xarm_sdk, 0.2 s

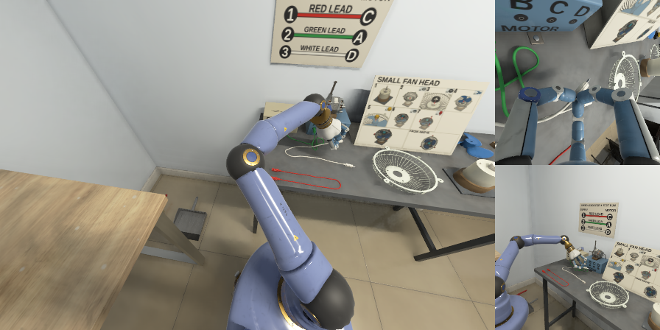R 606 -126 874, 23 -63 -74, -68 -65 34, 4, tips 0 -11 132, 7 4 130, -9 6 133. Base. Camera 16 164 1351, 64 11 -76, 17 -99 0
arm.set_servo_cartesian([606.0, -126.2, 874.4, 155.5, -35.6, -31.5])
arm.set_gripper_position(23)
arm.move_thumb(0.0, -11.4, 132.3)
arm.move_index(6.8, 3.9, 130.4)
arm.move_middle(-8.7, 5.9, 132.7)
base.move(0.0, 0.0, 0.0)

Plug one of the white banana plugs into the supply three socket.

arm.set_servo_cartesian([614.8, -89.9, 874.4, 154.5, -36.7, -16.4])
arm.set_gripper_position(0)
arm.move_thumb(0.0, -6.4, 128.8)
arm.move_index(5.7, 3.3, 129.6)
arm.move_middle(-2.2, 0.4, 127.2)
